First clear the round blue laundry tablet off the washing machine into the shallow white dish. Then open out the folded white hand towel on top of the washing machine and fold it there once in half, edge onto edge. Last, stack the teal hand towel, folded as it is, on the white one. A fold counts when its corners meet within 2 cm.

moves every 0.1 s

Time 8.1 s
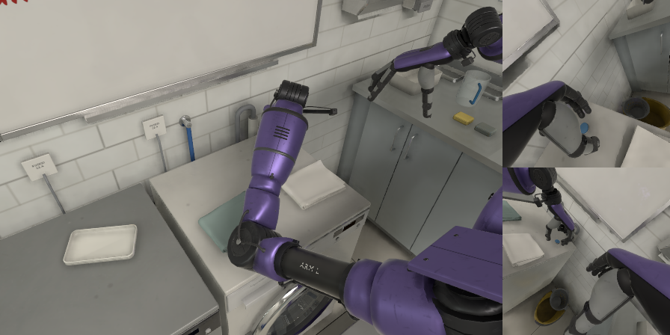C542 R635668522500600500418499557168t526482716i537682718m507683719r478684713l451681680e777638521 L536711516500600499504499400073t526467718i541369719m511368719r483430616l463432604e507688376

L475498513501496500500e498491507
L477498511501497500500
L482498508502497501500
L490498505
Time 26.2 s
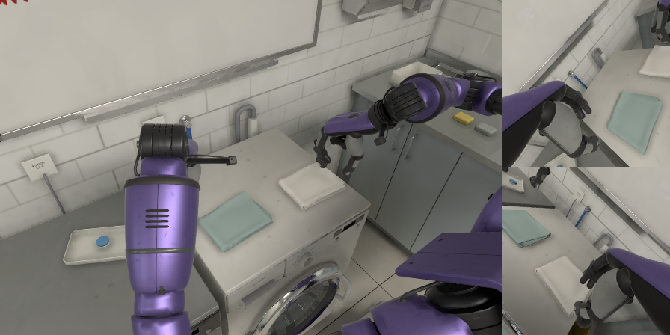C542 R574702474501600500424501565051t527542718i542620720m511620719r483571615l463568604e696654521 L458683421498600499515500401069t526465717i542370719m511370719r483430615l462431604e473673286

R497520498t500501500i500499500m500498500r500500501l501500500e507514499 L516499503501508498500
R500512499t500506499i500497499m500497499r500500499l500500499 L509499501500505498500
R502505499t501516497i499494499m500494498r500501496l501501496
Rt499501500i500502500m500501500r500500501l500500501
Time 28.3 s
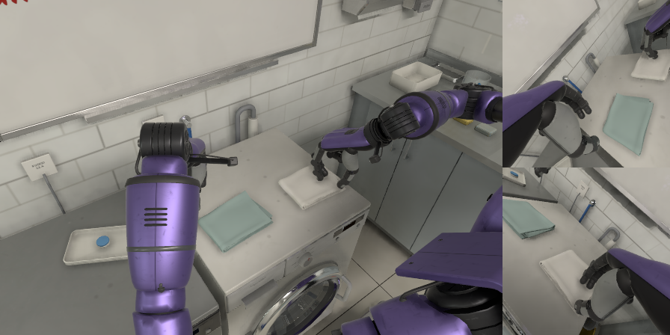C542 R574716473500600500424500564048t526545717i541619719m511619719r483571616l463568604e699663519 L461683422500600499508499400069t526465717i542370719m511370719r483430615l462431604e473674288

hold
R500502499
R500503499t500503500i500497500m501497500
Rt501512498i499495499m500496499r500500498l501500498
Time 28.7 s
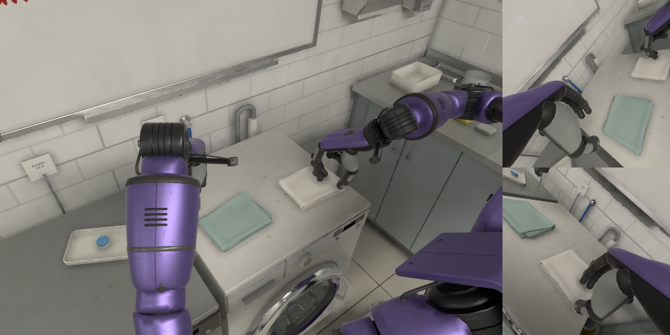C542 R573717474500600500424500564047t526545717i541619719m511618719r483571616l463568604e699664519 L461683422500600499508499400069t526465717i542370719m511370719r483430615l462431604e473674288

Rt502525494i499489498m500490497r500500495l501501495
Rt503531491i498486496m499487495
Rt502524493i499487497m499488496r500500495l501501496
Rt501512496m500492498r499500495l501501496
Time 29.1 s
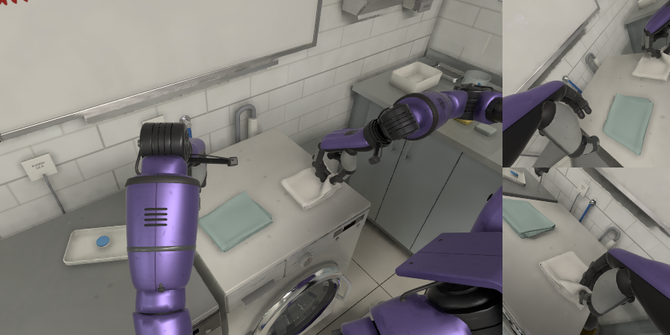C542 R573717473500600500424500564007t528573711i540606716m510606715r483570610l463569599e699664519 L461683422500600499508499400069t526465717i542370719m511370719r483430615l462431604e473674288

Rt501509498i499493499m500494499r499501495l501501496
Ri499493499m500494499r500501495l501501496
Rt501511497i499491498m500493499r500501495l500501496
Ri499490498m500492499r500501495l500501496
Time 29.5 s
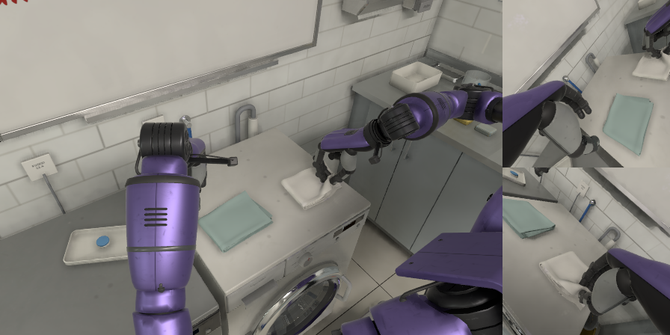C542 R573717474500600500424500564005t529573712i540605717m511603716r483571603l463571593e699664519 L461683422500600499508499400069t526465717i542370719m511370719r483430615l462431604e473674288

Rt501513496i499489498m500491498r499501495l500501496
Rt501515495i499488497m499491497r499502497l500501497
Rt500514496i499489497r499502497l500502498
Rt500510497i499491497m500493498r500502498l500501498
Rt499505499i499494498m500496499r500503498
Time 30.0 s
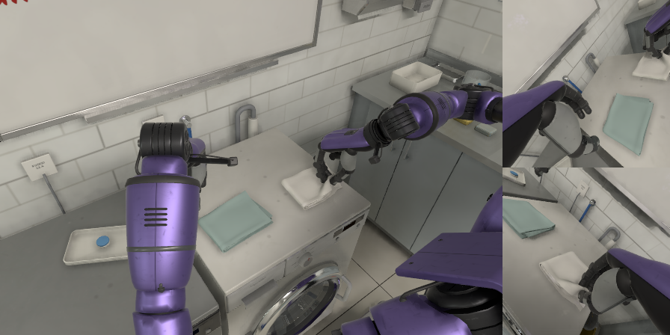C542 R573717474500600500424500564004t529572713i541603718m510602717r482573599l461573589e699664519 L461683422500600499508499400069t526465717i542370719m511370719r483430615l462431604e473674288

Rt499501500i500496499m500498500
Rt499498501i500497500m500499500r499502499
Rt498496501i500499500m500500501
Rt498495502m500501501
Rt498496502r500500502l501499502
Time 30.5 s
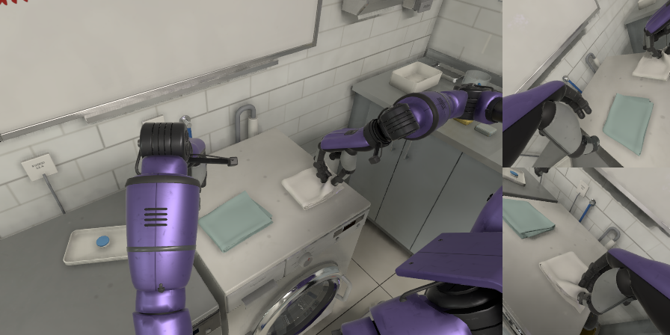C542 R573717474500600500424500565009t528567715i541603718m511602718r482575597l461573588e699664519 L461683422500600499508499400069t526465717i542370719m511370719r483430615l462431604e473674288

Rt499496501i500500501r500499504l502499504
Rt499497501r500498506l502498505
Rr500498506l502498505
Rr500498505l501498505
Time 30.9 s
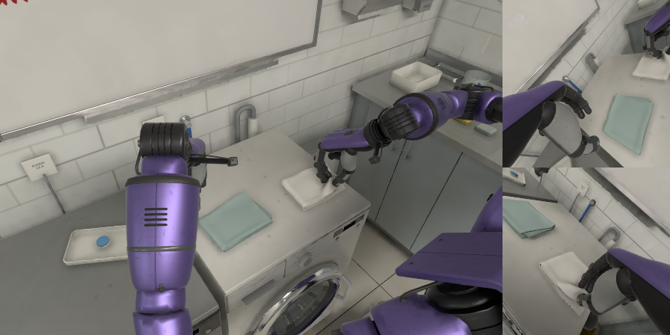C542 R573717473500600500424500564014t527563717i541603719m510602718r483573605l463570595e699664519 L461683422500600499508499400069t526465717i542370719m511370719r483430615l462431604e473674288

Rr500498505l501499505
Rr500499504
R501499499r500499504l500500503
R501498499l500499502
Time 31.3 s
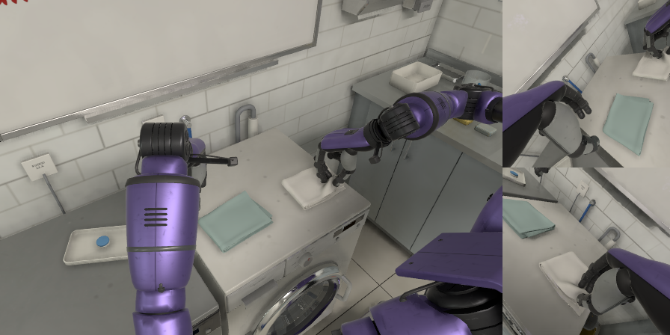C542 R573716473500600500424500564014t527562717i541603719m510602718r483571610l463569599e699664519 L461683422500600499508499400069t526465717i542370719m511370719r483430615l462431604e473674288

R500496499t500499500r500499503l500499502
R500495499
R500495499l501500501
R501495499l501500501
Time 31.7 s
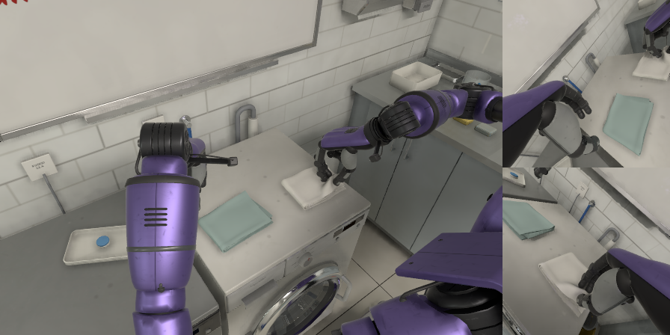C542 R573715474500600500424500564015t526561717i541603719m511603718r483570612l463569601e699663519 L461683422500600499508499400069t526465717i542370719m511370719r483430615l462431604e473674288

R501496499r500500501
hold
R500499499
hold
hold
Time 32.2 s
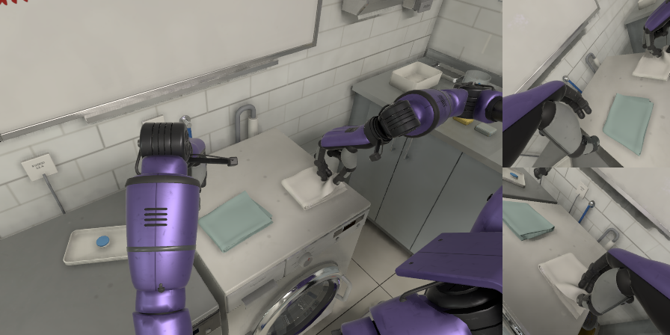C542 R573714474500600500424500564015t526561717i541603719m511603718r483570613l463568602e699663519 L461683422500600499508499400069t526465717i542370719m511370719r483430615l462431604e473674288

R501497499e501497501
R501495499l500500501
R501493499
R501493498
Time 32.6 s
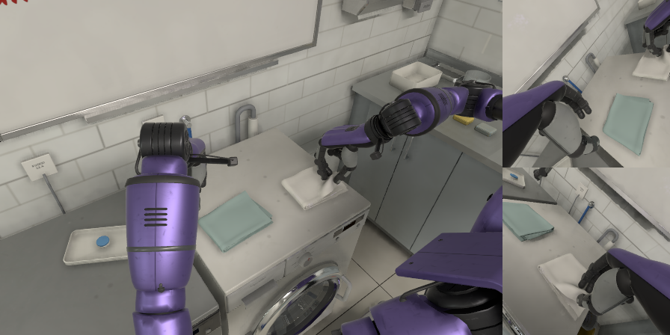C542 R573713474500600500424500564015t526561717i541603719m511603719r483570613l463568602e699661520 L461683422500600499508499400069t526465717i542370719m511370719r483430615l462431604e473674288

R500493499
R500493499
R500495499
Rt500498501i501501500m501502501r500500502l500500502
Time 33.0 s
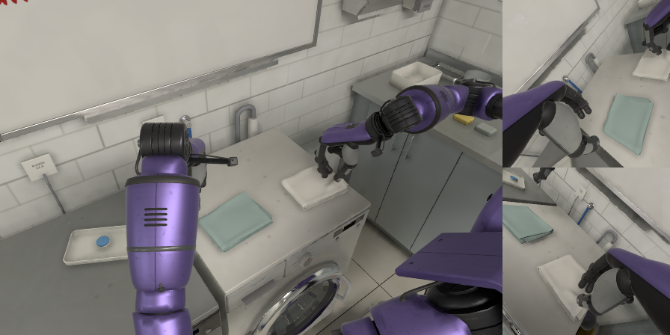C542 R573710474500600500424500564015t526561717i541603719m511603719r483570613l463568603e698660520 L461683422500600499508499400069t526465717i542370719m511370719r483430615l462431604e473674288

Rt500497501i501502500m501503501
Rt500497500r500500502
Rt500499500i500501500m500501500
R502499497501502500500t500496500i500504500m500504500
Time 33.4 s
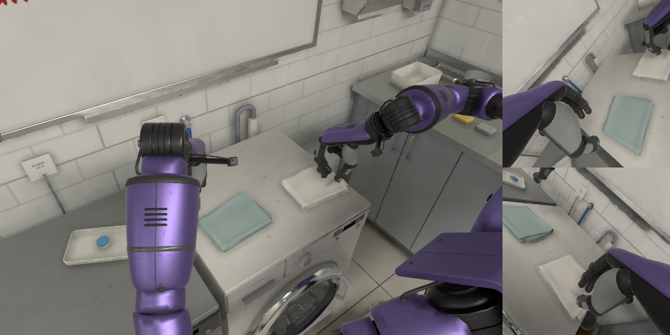C542 R573710474500600500424500564020t526559718i542605719m511605719r483570615l463568605e698660520 L461683422500600499508499400069t526465717i542370719m511370719r483430615l462431604e473674288

R504499495501504501500t500499500i500501500m500501500
R506499492502506502500t500491500i500509500m500509500
R508500491503508502500t500499500i500501500m500501500
R508501490503508501500t500491500i500509500m500508500
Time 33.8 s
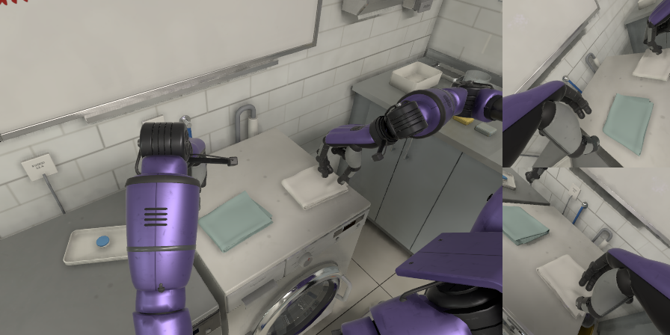C542 R575710472496600502430496571033t526552718i542611719m511612719r483570616l463568605e696661519 L461683422500600499508499400069t526465717i542370719m511370719r483430615l462431604e473674288

R507502490502508500500t500499500i500501500m499500500
R506502491502507500500t500491500i500509500m500509500e490500496
R506502493503506500500t500499500i499500500m500501500e492493499
R506505494503505500500t500491500i500508500m500509500
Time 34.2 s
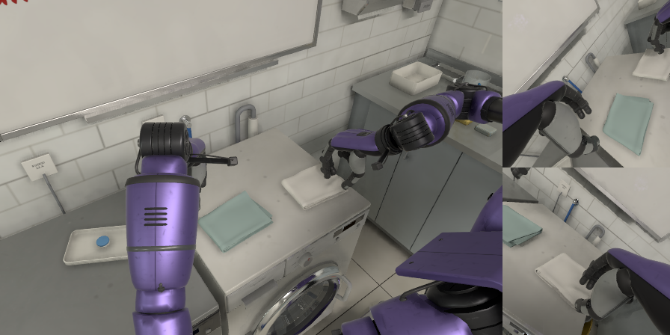C542 R578711469494600506438492578043t526547718i542616719m511616719r483570616l463568605e691661517 L461683422500600499508499400069t526465717i542370719m511370719r483430615l462431604e473674288

R505511494502504500500
R503515495501503499500i500506500 L500499499
R502514497501502499500e501507498
R502509498
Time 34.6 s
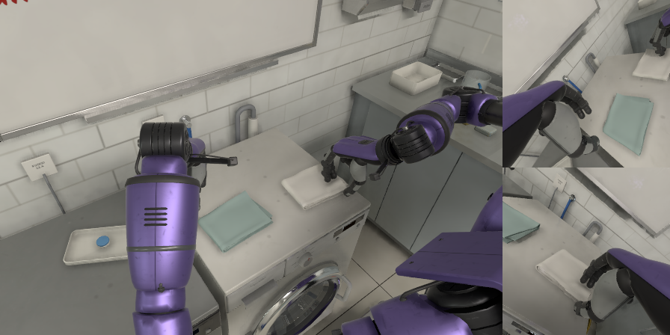C542 R579717467493599509443489581056t526541718i541623720m511623719r483570616l463568605e689664515 L461683422500600499508499400069t526465717i542370719m511370719r483430615l462431604e473674287

R501503498
hold
hold
R500500500t500502500i500498500m500498500
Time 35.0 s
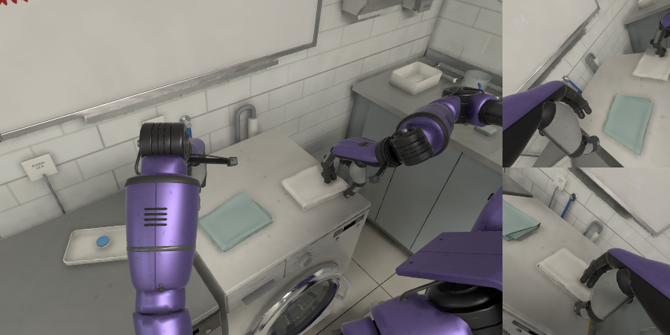C542 R579718467494599509443489581056t526541718i541623720m511623719r483570616l463568605e689664515 L461683422500600499508499400069t526465717i542370719m511370719r483430615l462431604e473674287

R500501501500499500500t500504500i500496500m500496500
R500501502t501509499i500497499m500497499r500500499l500500498
R500500502499499500500t502520496i499492498m500492497r500501495l501501496
R499499502498499499500t503531492i498486497m499487496r500500495l501501495
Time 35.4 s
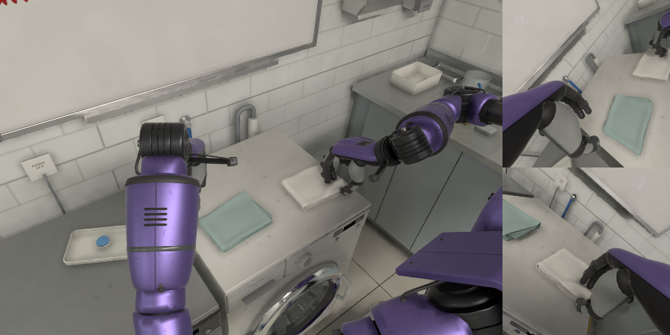C542 R579718468494599509442489580035t527555716i541617718m511617717r483571612l463569602e690664516 L461683422500600499508499400069t526465717i542370719m511370719r483430615l462431604e473674287

R499498503496498498500t503531490i498484496m499485495r500500495l501501496
R499497503495497496500t502521493i499487497m500488497r500500495l501501496
R499497503494498496500t500511497i500491498m500492498r500501495l501501496
R498497503494498496500t500507499r500501495l501501496
